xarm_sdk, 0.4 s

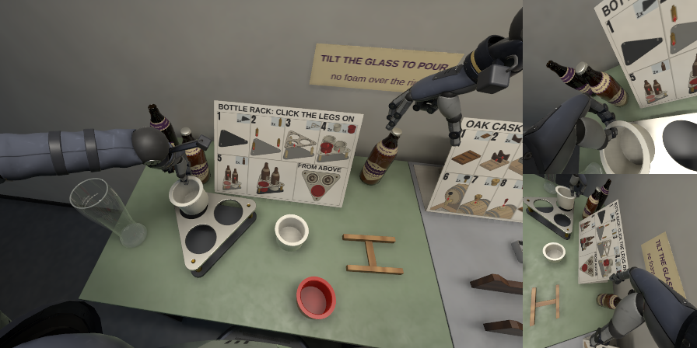R 531 -247 1235, -11 -25 -96, 57 78 -27, 96, tips 15 -12 123, 23 106 124, 6 106 125, -10 41 66, -21 39 60. L 482 279 1017, -18 -9 -98, -92 -34 20, 0, tips 16 -41 123, 24 -54 124, 9 -54 125, -10 -43 56, -22 -41 51. Base. Head 9 54. Camera 122 12 1598, 57 9 -81, 15 -99 0
right.set_servo_cartesian([531.2, -246.8, 1235.2, -164.3, 3.3, 144.7])
right.set_gripper_position(850)
right.move_thumb(15.1, -12.0, 122.8)
right.move_index(23.4, 105.7, 124.3)
right.move_middle(6.2, 106.5, 125.0)
right.move_ring(-9.6, 40.5, 66.2)
right.move_little(-21.4, 39.3, 59.6)
left.set_servo_cartesian([482.5, 279.3, 1017.1, 168.5, -1.5, -69.5])
left.set_gripper_position(0)
left.move_thumb(15.8, -41.4, 123.2)
left.move_index(23.8, -53.9, 124.3)
left.move_middle(9.5, -54.4, 124.9)
left.move_ring(-10.4, -42.9, 56.2)
left.move_little(-21.7, -41.3, 51.0)
base.move(0.0, 0.0, 0.0)
head.move(8.8, 54.4)

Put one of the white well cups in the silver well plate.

right.set_servo_cartesian([531.3, -247.0, 1235.1, -164.3, 3.3, 144.7])
right.move_thumb(14.7, -12.4, 122.7)
right.move_index(23.3, 106.5, 123.5)
right.move_middle(6.2, 106.6, 125.0)
right.move_ring(-9.6, 40.6, 66.3)
right.move_little(-21.3, 39.3, 59.4)
left.set_servo_cartesian([481.4, 276.9, 990.2, 165.4, 0.7, -69.5])
left.move_thumb(16.3, -66.5, 111.1)
left.move_index(21.0, -42.7, 119.5)
left.move_middle(4.6, -39.7, 115.9)
left.move_ring(-10.6, -43.2, 56.1)
left.move_little(-21.3, -41.4, 51.0)
